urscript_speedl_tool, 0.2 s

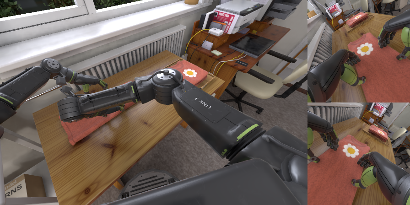R -203 473 325, -12 97 19, 70 -5 71, 54, tips 15 12 124, 21 81 125, 4 81 125, -12 82 121, -27 83 109. L -288 471 421, 18 97 -16, -81 6 -58, 54, tips 15 -13 124, 21 -81 125, 4 -81 125, -13 -82 122, -28 -84 109. Base. Head -14 52. Camera 508, 0 78 62, 100 0 0

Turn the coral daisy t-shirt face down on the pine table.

speedl(in_tool([-0.005, -0.002, 0.039, 0.00, 0.00, 0.00]), a=5) # right
rq_move(113) # right
set_thumb([0.000, 0.000, 0.000]) # right
set_index([0.000, 0.000, 0.000]) # right
set_middle([0.000, 0.000, 0.000]) # right
set_ring([0.000, 0.000, 0.000]) # right
set_little([0.000, 0.000, 0.000]) # right
speedl(in_tool([-0.007, 0.002, 0.036, 0.00, 0.00, 0.00]), a=5) # left
rq_move(113) # left
set_thumb([0.000, 0.000, 0.000]) # left
set_index([0.000, 0.000, 0.000]) # left
set_middle([0.000, 0.000, 0.000]) # left
set_ring([0.000, 0.000, 0.000]) # left
set_little([0.000, 0.000, 0.000]) # left
set_base([0.000, 0.000, 0.00])
set_head([0.00, 0.00])
